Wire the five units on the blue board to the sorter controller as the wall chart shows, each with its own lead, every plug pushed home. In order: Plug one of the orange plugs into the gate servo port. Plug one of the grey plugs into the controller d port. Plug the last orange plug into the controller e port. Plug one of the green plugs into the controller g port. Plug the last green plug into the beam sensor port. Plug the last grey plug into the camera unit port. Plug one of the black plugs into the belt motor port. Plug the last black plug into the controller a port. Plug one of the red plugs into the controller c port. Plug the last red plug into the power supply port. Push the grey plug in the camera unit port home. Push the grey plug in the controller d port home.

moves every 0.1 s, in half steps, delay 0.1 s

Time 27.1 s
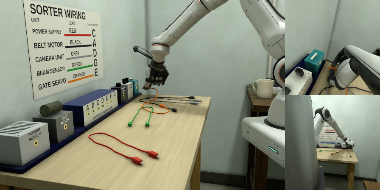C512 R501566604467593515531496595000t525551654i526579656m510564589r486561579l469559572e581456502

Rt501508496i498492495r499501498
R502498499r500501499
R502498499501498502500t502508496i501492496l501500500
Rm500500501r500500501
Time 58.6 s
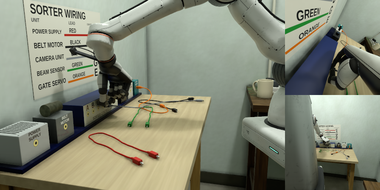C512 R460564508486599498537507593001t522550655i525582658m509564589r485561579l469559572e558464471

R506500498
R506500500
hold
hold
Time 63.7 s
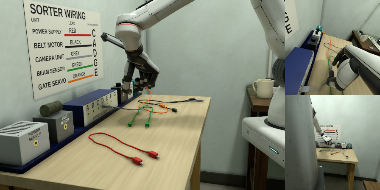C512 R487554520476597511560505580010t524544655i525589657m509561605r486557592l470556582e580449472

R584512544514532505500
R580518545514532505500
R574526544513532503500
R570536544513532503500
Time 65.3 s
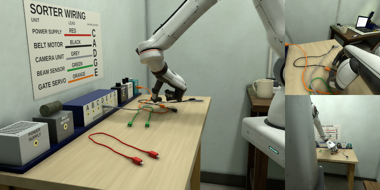C512 R517568540480590539589500546010t524544655i525589657m509561605r486557594l469556584e582449476

R498522525500508500500
R498530517500506500500
R501530510
R501524504
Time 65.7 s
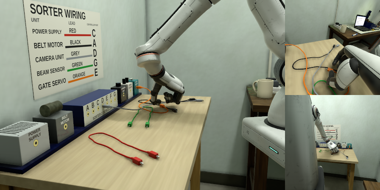C512 R517572545482590540591500541010t524544655i525589657m509561605r486557594l469556584e577452479

R502516501
R502508499
R502504499
hold
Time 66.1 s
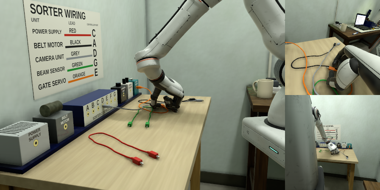C512 R517576546482590540591500540009t525544654i525589656m509561605r486557594l469556584e574453480

hold
R502496499
R502490499t499500500i500500501
R502490499
hold
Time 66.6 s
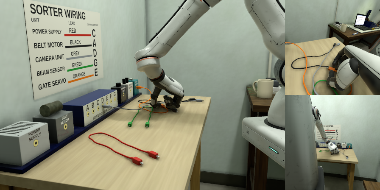C512 R517575546482590540591500541010t524544655i525589657m509561605r486557594l469556584e575453480

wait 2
Rt500505500i500494499
hold
Ri501495500
Rt500502500i500495500
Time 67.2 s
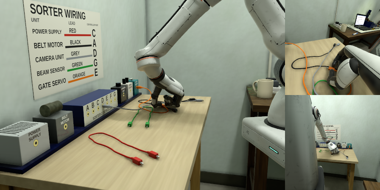C512 R517575546482590540591500541003t524549655i525585656m509561605r486557594l469556584e575452480

Rt500502500i500495500
Rt500503500i500495500
Rt500499500i500499500
Rt501501499i501498498m500500499r500500498l501500499
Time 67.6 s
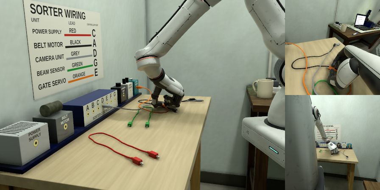C512 R517575546482590540591500541000t524550655i526581657m509561605r486557594l469556584e575452480

Rt501504498i501495497m500500496r500500496l501501496
Rt501506497i501494497m500500495r500500496
Rm500500495r500500496l501501496
Rt501507497i501494497m500500495r500500496l501501497
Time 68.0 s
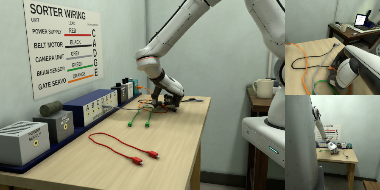C512 R517575546482590540591500541000t525550654i526579656m509561601r486557590l470556581e575452480

R499498498m500500496r500500496l501501497
R498498494m500500496r500501496l500501497
R499498488m500500496r500501496l500500497
R497496480m500500496r500501496l500501497
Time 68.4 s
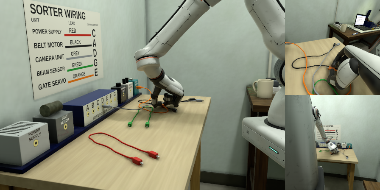C512 R517574545482590540591500541000t525551654i526579656m510562595r486558585l470558576e575452480

R496496476m500501496r499501496l500501497
R495498474
R494502479m500502498r499502498l500501498
R496502486
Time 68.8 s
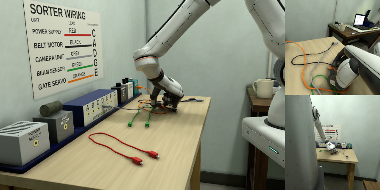C512 R515574540482590540591500541000t525551654i526579656m510563590r486559581l469559573e575452478

R500500492
Rm500500499r500502499
hold
hold
Rt500503499i500497499r499500500
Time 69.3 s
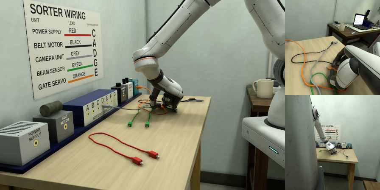C512 R515575538482590540591500541000t525551654i526579656m510564589r486561579l469560572e575452477

Rt500501500i500499500m500500501r500499500
Rt500499500i500501500
Rt500498500i500502500
Rt500497500i500502500
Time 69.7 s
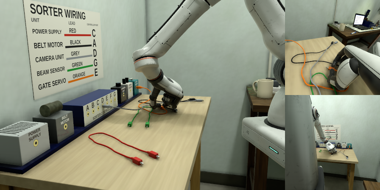C512 R515574538482590540591500541001t524550654i526581657m510564590r486560580l469560572e575452477

Rt500497500i500503500
Rt500496500i499506500m500499506r500500504l501497503
Rt500498500m500498510r500498505l501497507
Rm499498510r500496506l500498505
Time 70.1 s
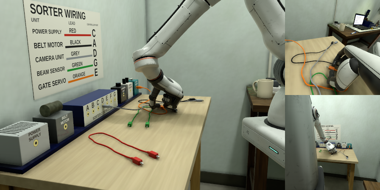C512 R515574538482590540591500541007t524546654i525586657m510563593r486560582l469557574e575452477

Rm499500508r500498507l500499503
Rm500500503r500499506l500501505
Rm500500503r500501505l501500504
R500500500m500500503r500500503l500501504
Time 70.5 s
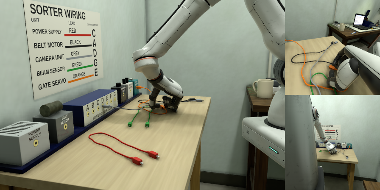C512 R515575538482590540591500541008t524545654i525588657m509561602r486557590l469557581e575452477

R500502500r500500503l500500502
R502504499l501499502
R502504499l501499501
Rl501499501
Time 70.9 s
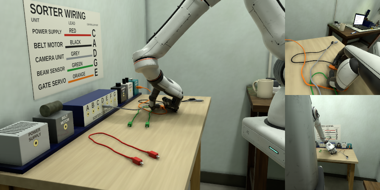C512 R515575538482590540591500541008t524545654i525588657m509561605r486557594l470556584e574453477

R500504500
R502506499
R502506499501502502500
hold
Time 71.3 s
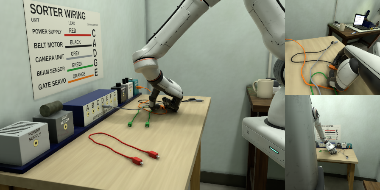C512 R515575538483590539591500541008t524545654i525588657m509561605r486557594l470556585e574453478

hold
Ri500500499
hold
R500504500499500502500
R501502502491500498500
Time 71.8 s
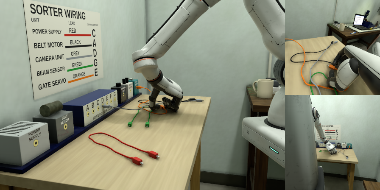C512 R515576538483591539592500540008t524545654i525588656m509561605r486557594l470556585e574453478

R499502504486500495500
R499500504484500494500
R499500502487500497500i500500501
R500500500494500500500
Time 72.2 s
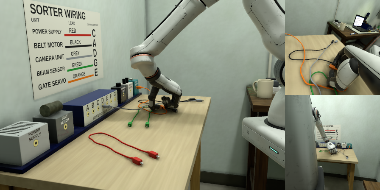C512 R515576538488595529592500540008t524545654i525588656m509561605r486557594l470555585e573454480

R500500500
hold
Ri499499501
Rt500504500i500495500
R500504500
R500506500t500504501i501495500
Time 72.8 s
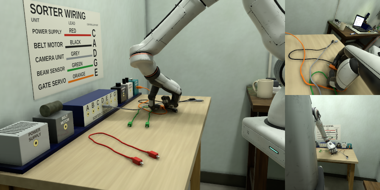C512 R515576538488595527592500540007t524546654i525588657m509561605r486557594l470555585e573454480

Rt500503500i500500501
Ri500501500
Rt500503500
Rt500503500
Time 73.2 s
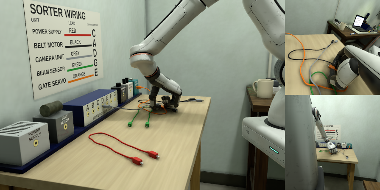C512 R515576538488595528592500540001t524551654i526586656m509561605r486557594l470555585e573454480

Rt500503500
Rt500503500
Rt500501499i500498500r500500499
R500494500t501509495i501490496m500500496r500501496l500500497
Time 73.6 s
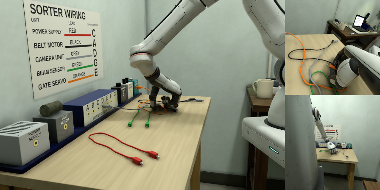C512 R515576538488595528592500540000t525554655i526586656m509561605r486557594l470555585e573454480

R500474500t502516491i503483492m500499495r500500496l501500496
R495452491499494502500t503518491i504482491m500500495r500500496l501501496
R488436478498482507500t503518490m500500495r500500496l501501496
R479440466494472510500i502482491m500500496r500500496
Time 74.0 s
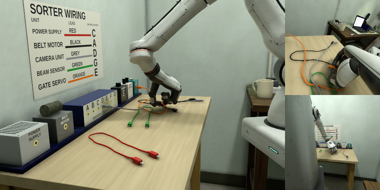C512 R514571537487595527591501542000t525555653i527584655m509561600r486557590l470556581e576452479

R473456462493468512500m500500496r500501496l500501497
R471474460493468512500m500500496r500501496l500501497
R466484459490466511500t504518490m500500496r499501496l500501497
R465490462490466511500i504482490m500500496r499501496l500501497
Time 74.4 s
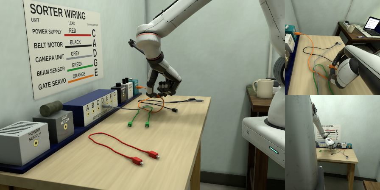C512 R508561529474595518578510561000t524555654i525584656m509561595r486558585l470557576e588446474

R461494463490466511500
R459498463489466511500t503518490m500502498r500502498l500501498
R455502464488466509500
R451506470488466509500
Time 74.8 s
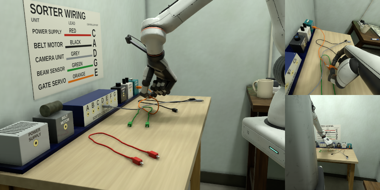C512 R498560519464593503559520578000t524555654i528584656m509562591r486559581l469559573e593444472

R446510475486466508500m500501499r499502499
R446514485488470507500
R448514493489474507500
R458514499493482504500
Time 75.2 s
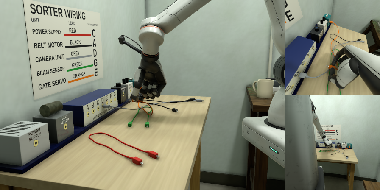C512 R486563513462591485537530588000t524556654i528584656m509564589r485561580l469559573e591445473

R470510506497492503500
R485506506499498502500
Rt503516492i501484491r500500499
Rt502512494i500488493m500501498r500501498l500501499
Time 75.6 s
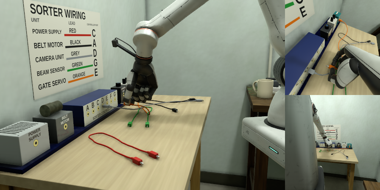C512 R479565513462590478529534590000t524556654i528584656m509564589r485561580l469559572e586447475

Rt501508497i499492496l500501498
Rt502507497m500500499l500500499
hold
R494500500499502498500m500499501r500500501l501500501
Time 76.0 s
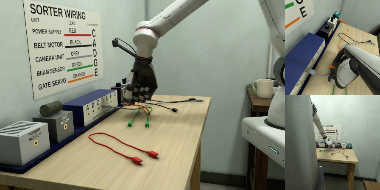C512 R479565513461590478529534590000t524555654i525584656m509565587r486562578l468560571e586446475

R480498501499506496500
R466498505497510495500
R458498505496514493500t501509496i502491496
R460498506498512494500t501511495i502489495l501499500
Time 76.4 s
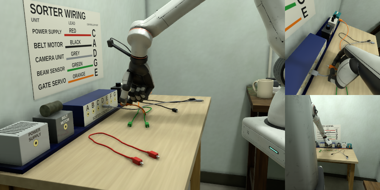C512 R475565513463590479534534588000t524555654i525584656m509564588r486562579l468560572e581449476

R463498508t502513493i503487493
R475498507500502500500t502514492i503485492
R483498507t503516491i503484491
R489498505t503518490i503482490
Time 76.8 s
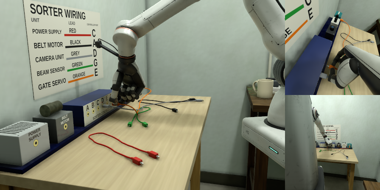C512 R467565515465592481540534585000t524555654i527584656m509564588r486562579l469559572e573453477

R491498505t502514493i502485492r500500499
R492498502t501510495i500490494m500501499r500501498l500501499
Rt501507497i499493496
Ri501492496r499500500
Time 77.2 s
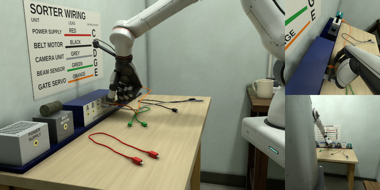C512 R465565516465591481540534585000t523555654i526584656m509564588r486562579l469559571e571455478

Rm500500501l501500501
hold
R498498501
R496498501
R492498502499502498500t502509496i501490495l501499501
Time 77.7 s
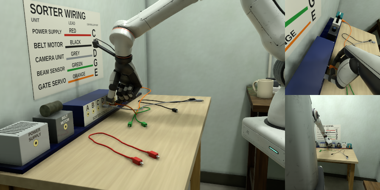C512 R465565516464591481540534585000t523555654i526584656m509565588r485562579l468560572e571455478

R492498502499504498500t503511495i502488494
R492498500499504498500t503513494i503486493
R494500500499506498500t503515492i503484491
R492500500499506498500t504517491i503482490
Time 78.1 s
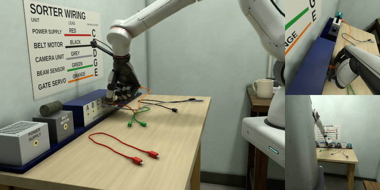C512 R463565516465592481543533584000t523555654i526584656m509565588r485562579l469559572e569456478

R490498501499506498500i503481490
R490498503499506498500
R488498503498506499500t505517491
R488500501498506499500
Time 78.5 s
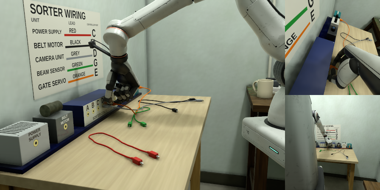C512 R462565516465592483548533581000t521556653i525584656m509565588r485562579l469559572e567458478

R488500501499506498500
R490498501499506498500
R488498501499506496500
R488498503499504498500
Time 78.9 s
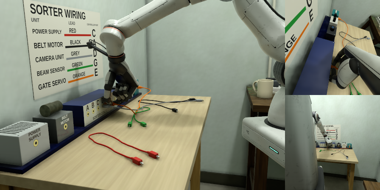C512 R462565516466593484553533578000t519556653i525585657m509565588r485562579l469559572e565459478

hold
R496498501501492504500
R501498502502482506500
R502498501502482506500
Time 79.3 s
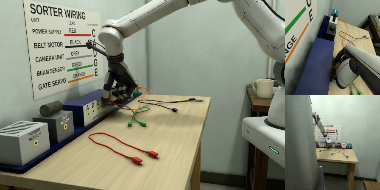C512 R461565516466592484552533578000t519557652i525584656m509565588r485562579l469559572e564459478

hold
hold
hold
R502496499t504509496i502491495
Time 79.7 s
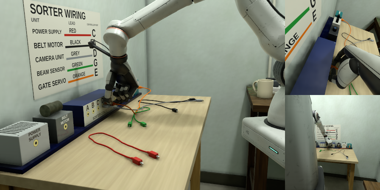C512 R462565516465592481545534582000t520557653i525584656m509565588r485562579l469559572e567457478

R504496499t501500500i500499500l500500501
Rt500499500i500501500l500500501
Rt500498500i500501500l501500500
R504500501503496503500t500498499i500502499l501500500
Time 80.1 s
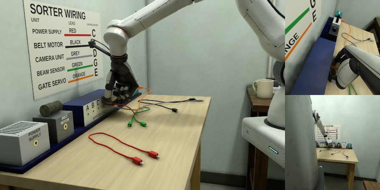C512 R462565516465592481545534583000t520555653i525586657m509565588r485562579l468559573e567457478

R507500502505494511500t500498499
R509500504506494515500t500498500i500502500
R511498503506494515500t500499500i500500501
R511498501506494513500i500499500
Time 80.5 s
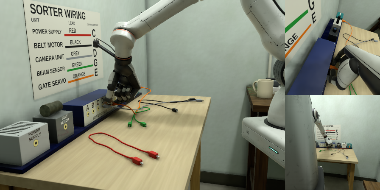C512 R462565517458589483539534586003t520552653i525588656m509565588r485562579l468559572e571455477

R509498502506494513500i500498500
R509500504506492513500
R509500504506494513500t500501500
hold
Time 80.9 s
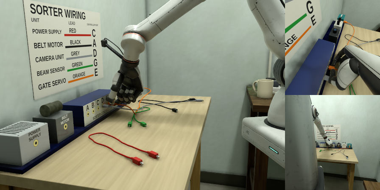C512 R463565517451585484530534589003t520551653i525586656m509565588r485562579l468559572e577451477

R504500501501498502500r501500500l499500500
Rt500503499
hold
Rt504499501i500498500m500497517r500496515l503496512
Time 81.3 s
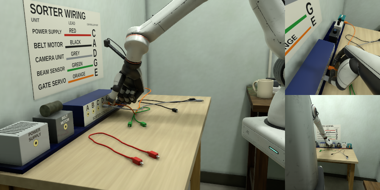C512 R464565517449585484528534590003t520551653i525586656m509565588r486562579l467559572e578450476

Ri501495500
hold
Ri500495500
Rt501500500i500495500
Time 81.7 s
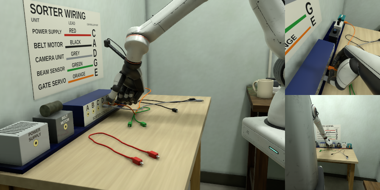C512 R464565517449585484528534590001t524549655i526581657m509561605r486558594l470555584e578450476

Ri500499500
R502498499t501508497i501494496m500500498r500500498l500501499
Rt502516493i503488492m500500496r500500496l501501497
Rt503521490i504482489m500500495r500500496l501501496
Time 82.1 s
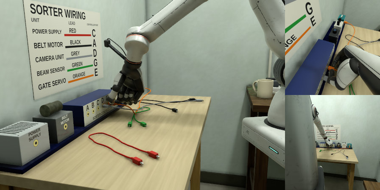C512 R464565517449585484528534590000t524550654i526579656m509562604r486558593l470556583e578450476

Rm500500495r500500496l501501496
Rt503520490m500500495r500500496l501501496
R500498500500504500500m500500496r500500496
R500498500499506498500m500500496r500501496l500501497
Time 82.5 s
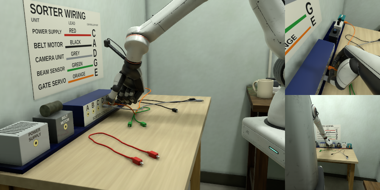C512 R464565517449585484529534590000t524551654i526579656m509562597r486558587l470557578e578450476

R498496499499506498500m500500496r500501496l500501497
R496496499499506498500m500500496r499501496l500501497
R492498502499508498500m500501496r499501496l500501497
R488498503499508498500
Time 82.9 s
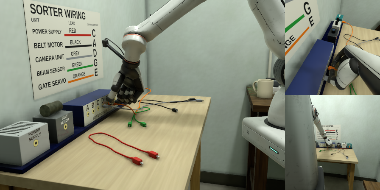C512 R464565517450586486534534588000t523551654i526579656m509562592r486559582l470558574e577451476

R486496502498506499500i504481489m500502498r500502498l500501498
R486496502498506499500
R486498502499506498500
R484498502499506498500
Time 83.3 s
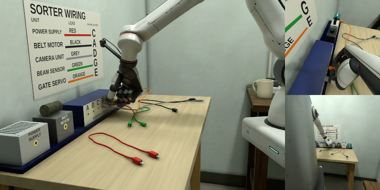C512 R463565518451586488540534585000t521552653i526580656m509564589r486560580l469560572e575452476

R484498502499506498500
R488498501499506498500
R492498502
R492498502501496502500
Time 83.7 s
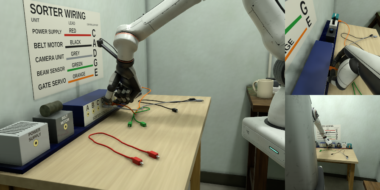C512 R461565518451587491545534583000t520552653i526580657m509564589r486560580l469560572e572454476

R497498503501486504500
R502498501502480506500
R502498501502486506500
hold
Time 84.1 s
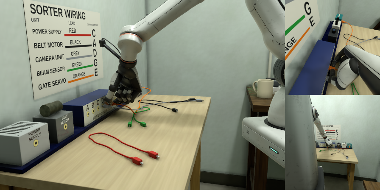C512 R462565518450585487535534587000t522551654i526580657m509564589r486560580l469560572e575452476

hold
Rt505515494i503485492
R502498501t502505498i501495497
Rt500499500i500501500
Rt500498500
Rt500498500i500502500
R502496501t500498500i500502500
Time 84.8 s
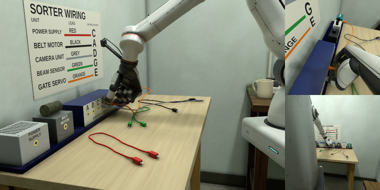C512 R462565518449585486534534587002t522549654i526581657m509564589r486560580l469560572e576452476

R507484502t501495501i499507500m500499502r500499502l500499502
R514470505502498499500t502493500i499507500m500499508r500498506
R525466500502486499500t502497500m500497510r500499505l501497507
R531472494504474499500m499499510r500498509l501498504
